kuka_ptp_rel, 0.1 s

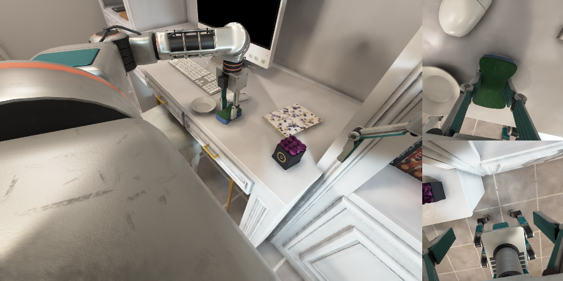R joints 122 11 -88 97 -109 115 -131, 495 2 206, 0 0 -100, 0 -100 0, 144. L joints 89 69 -76 98 121 -111 68, 565 487 29, 0 -1 -100, 7 -100 1, 44. Torso joints 179. Camera 165 63 489, 40 54 -74, 80 -59 0

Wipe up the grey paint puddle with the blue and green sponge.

R: GRIP(144.0)
L: PTP_REL {A1 0.10, A2 -0.07, A3 0.04, A4 -0.27, A5 0.12, A6 -0.17, A7 -0.11}
L: GRIP(42.4)
